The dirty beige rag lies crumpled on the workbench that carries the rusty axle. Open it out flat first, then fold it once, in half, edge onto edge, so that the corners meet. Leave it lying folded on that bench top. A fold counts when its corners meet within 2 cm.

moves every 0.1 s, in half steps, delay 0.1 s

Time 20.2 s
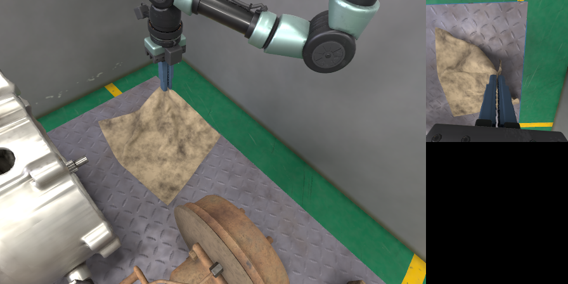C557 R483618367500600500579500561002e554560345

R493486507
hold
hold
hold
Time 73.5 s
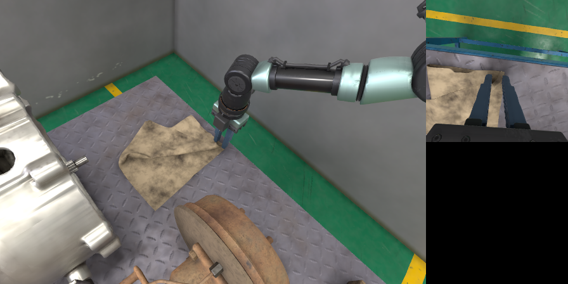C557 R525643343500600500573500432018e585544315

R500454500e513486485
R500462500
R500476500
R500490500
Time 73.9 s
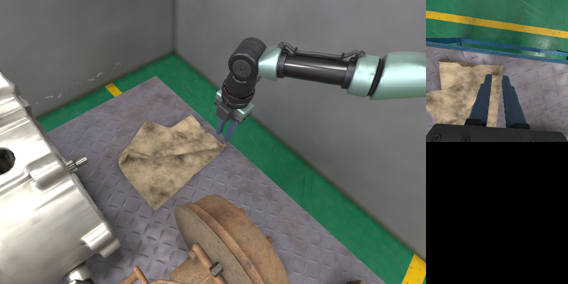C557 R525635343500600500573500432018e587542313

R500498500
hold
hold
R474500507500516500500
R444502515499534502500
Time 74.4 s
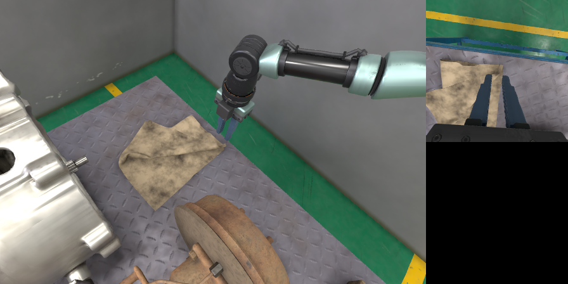C557 R522635343500600500570500429018e585543313

R422504520500548500500
R408504522500556500500e415538508
R401504525500558500500e413536519
R400502527500560500503e416534535
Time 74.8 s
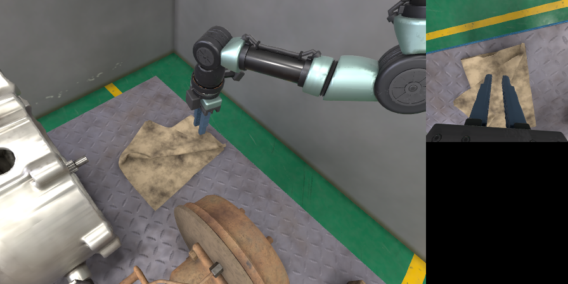C557 R503636348500600500536500407018e568551316

R400502527501560503500
R401502525501560503500
R405502523499558502500
R412502523499552502500
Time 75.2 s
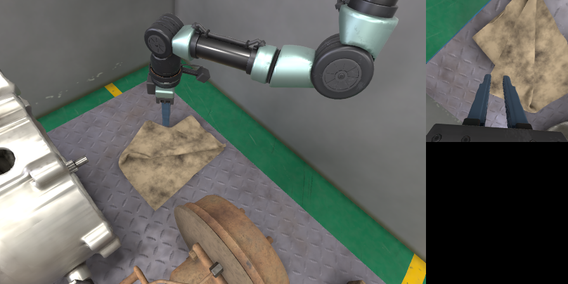C557 R481636354500600501491501400021e551558331

R436502517499540502500
R460502509499526502500
R480502501498512503500
R492500497
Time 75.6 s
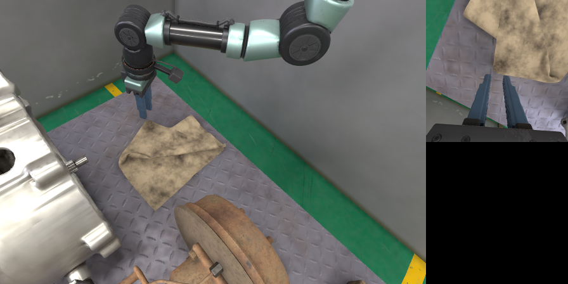C557 R472637357500600501470501405021e545559348

hold
hold
R503516499
R509532501498500499500
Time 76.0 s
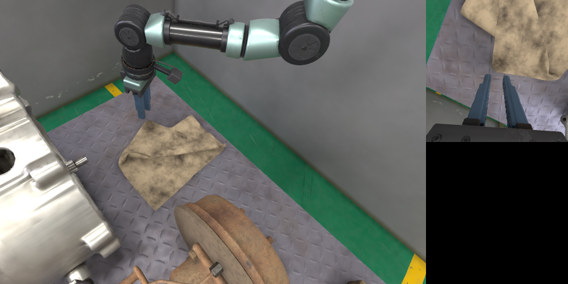C557 R471638357499600500470500405021e545559347

R512540501
R512542501
R509538501500502500500
R506530502
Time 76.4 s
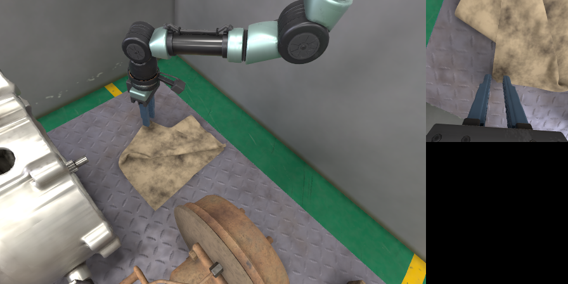C557 R474647357500600499469499405021e545559349

R502520501
R500512500
hold
hold
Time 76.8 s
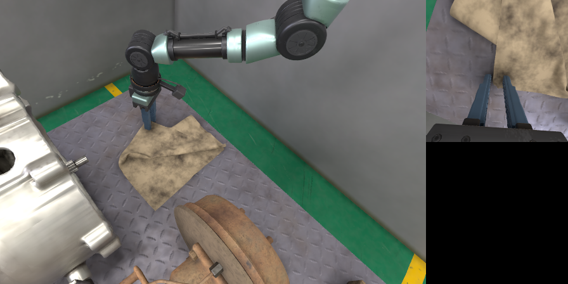C557 R474650357500600500469499405021e544559350

R500504500500500500479
hold
hold
R503504499501500498500
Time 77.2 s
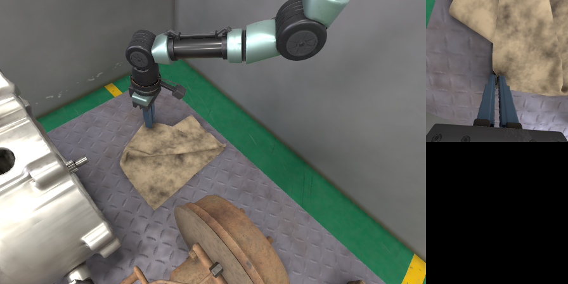C557 R474650357499600499469499405002e544559350

hold
hold
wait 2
R502482489498496499500
R504456479498494499500
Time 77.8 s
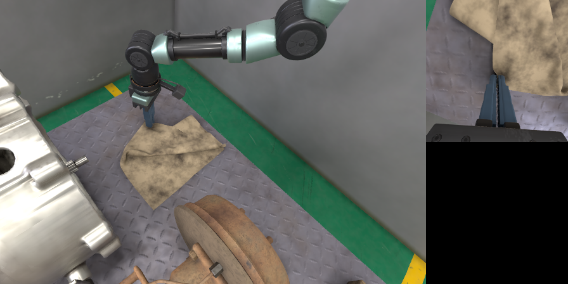C557 R474649357500600500470500405002e545559348

R504434469497492501500e516498426
R508422460496490499500
R509420451496490499500
R513426441496488499500
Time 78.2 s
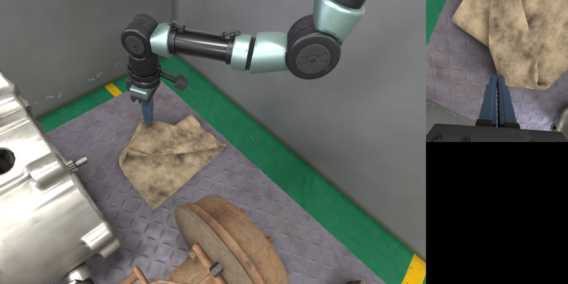C557 R475634349499600497476497403002e549558333

R514436432496486499500
R514444425494484498500
R514458422493484500500e516490465
R514472425494486501500
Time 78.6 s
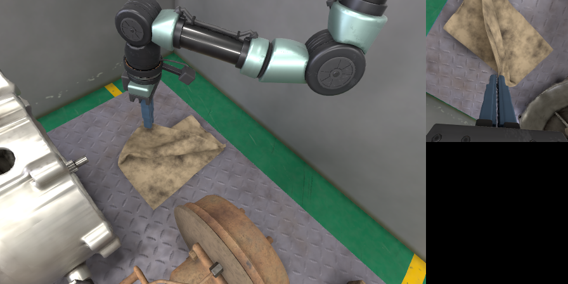C557 R478621334500600493487493401002e553556325

R510482442496490499500
R507490464496494499500
R504496483
hold
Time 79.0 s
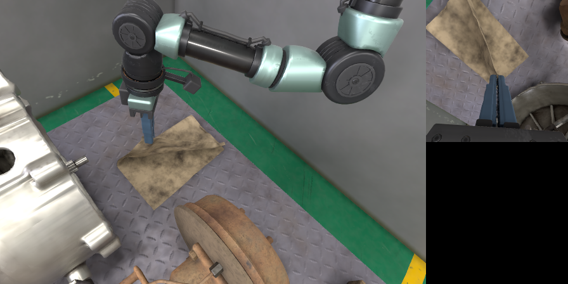C557 R480617323500599489493489401002e555555322

R498500499
R498500499500498500500
hold
hold
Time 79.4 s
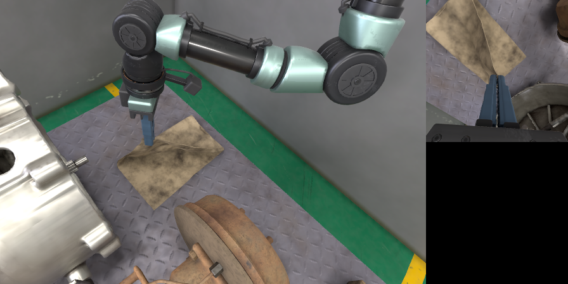C557 R480617322500599489494489401002e555555322

hold
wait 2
R502506494502490501500
R503514485501480503500
R504518476499472504500
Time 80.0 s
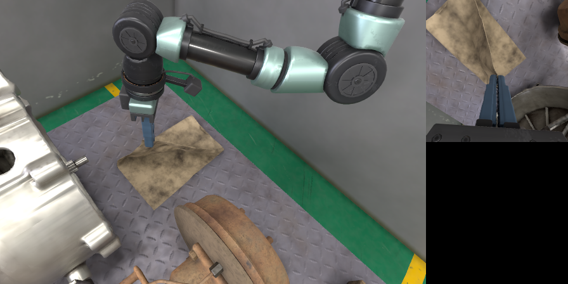C557 R481619321500599490501490401002e556556322

R506520473499468504500
R506522473501466503500
R505524472501464503500
R505524472499464504500
